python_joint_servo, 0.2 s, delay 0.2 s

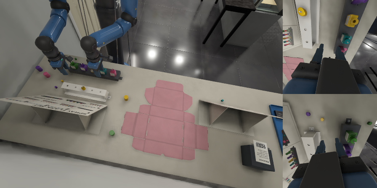R joints -13 -5 103 0 -98 91, 394 -142 106, 0 0 -100, -98 -21 0, 36. L joints -24 -5 108 0 -104 -68, 378 88 139, 0 0 -100, -100 3 0, 42. Torso joints 845. Base. Camera 813 396 827, -44 -3 -90, -18 98 6
right.servo_j([-0.227, -0.093, 1.797, 0.003, -1.708, 1.586])
right.gripper.move(0.036)
left.servo_j([-0.410, -0.086, 1.893, -0.005, -1.807, -1.191])
left.gripper.move(0.042)
torso.move(0.845)
base.move(0.000, 0.000, 0.000)

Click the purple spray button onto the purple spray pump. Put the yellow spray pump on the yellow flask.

right.servo_j([-0.050, 0.061, 1.516, 0.004, -1.571, 0.643])
left.servo_j([-0.459, 0.103, 1.651, -0.001, -1.749, -0.420])
